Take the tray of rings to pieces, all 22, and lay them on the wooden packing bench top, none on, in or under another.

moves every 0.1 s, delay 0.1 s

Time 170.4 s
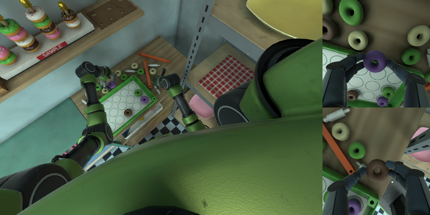C572 R505696357510593534596501471044t500470645i512529646m488533646e555653256 L416696361500600498557501582047t500531645i512468646m488468646e434644263

R510530502 L498534528
R503525500500501500500 L498533513
R501515499 L499523502
L500511499501500500500
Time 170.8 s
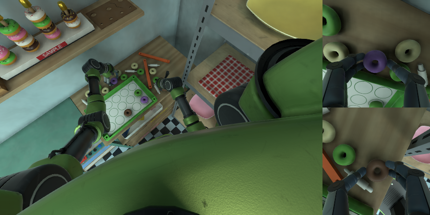C572 R508706358511593534595500469044t500470645i512529646m488533646e554653255 L416706371500600499554501584047t500531645i512468646m488468646e432637275

L500503498
hold
hold
hold
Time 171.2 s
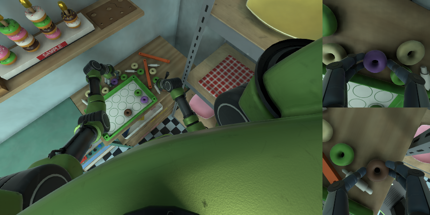C572 R508707359511593534595501469044t500470645i512529646m488533646e554653255 L416708372500600500554500584047t500531645i512468646m488468646e431637275

hold
L500500499
hold
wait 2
Rt500504500i500498500m500495500 L500499499t500496500i500503500m500503500
